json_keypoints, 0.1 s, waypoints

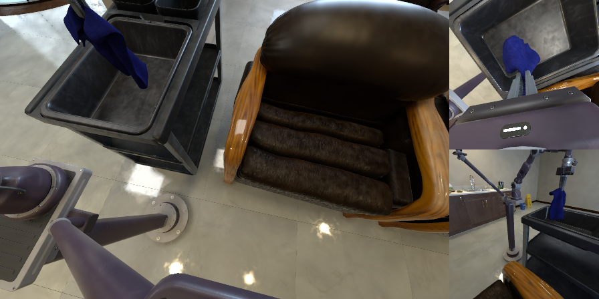R 575 29 1120, 0 0 -100, 97 -23 0, 9. Camera 165 -449 1360, 35 7 -93, 21 -98 0
{"arm": {"points": [574.5, 28.7, 1240.3, 561.2, 32.5, 1120.3, 589.1, 26.0, 1120.4]}}

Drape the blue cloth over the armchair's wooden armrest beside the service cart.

{"arm": {"points": [575.3, 17.7, 1250.3, 563.5, 21.2, 1130.3, 587.5, 14.9, 1130.3]}}
